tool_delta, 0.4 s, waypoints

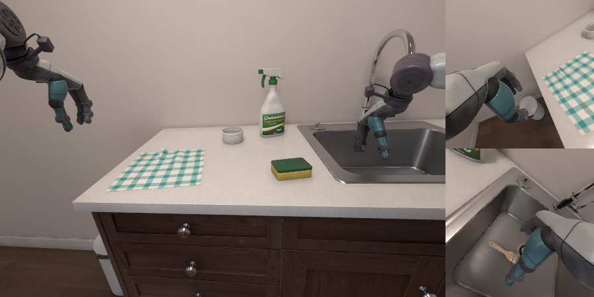R 471 303 630, -2 97 -23, 10 23 97, 119, tips 21 -14 152, 29 128 154, 6 131 154. L -429 124 577, -1 100 0, 0 0 -100, 52, tips 22 -22 153, 30 -94 155, 6 -95 154. Camera 1210, -3 38 92, 100 7 0

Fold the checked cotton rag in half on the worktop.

R537474414496499498484t500513501i500491500m500491500 L515499516500500500501t500500500i500500500
